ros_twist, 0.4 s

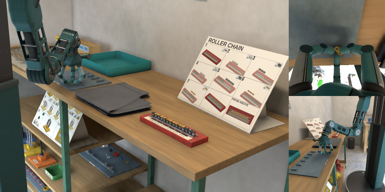R 470 127 18, 0 0 -100, -82 -58 0, 16, tips 0 -16 136, 14 8 136, -14 8 136. Base. Camera -835 -966 551, 83 45 -33, 49 -87 3

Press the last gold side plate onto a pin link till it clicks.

twist: {linear: {x: -0.001, y: 0.000, z: -0.023}, angular: {x: 0.00, y: 0.00, z: 0.00}}
gripper: {position: 0.012}
thumb: {thumb_x: 0.000, thumb_y: 0.000, thumb_z: 0.000}
index: {index_x: -0.002, index_y: 0.000, index_z: 0.000}
middle: {middle_x: 0.000, middle_y: 0.000, middle_z: 0.000}
cmd_vel: {linear: {x: 0.000, y: 0.000}, angular: {z: 0.000}}
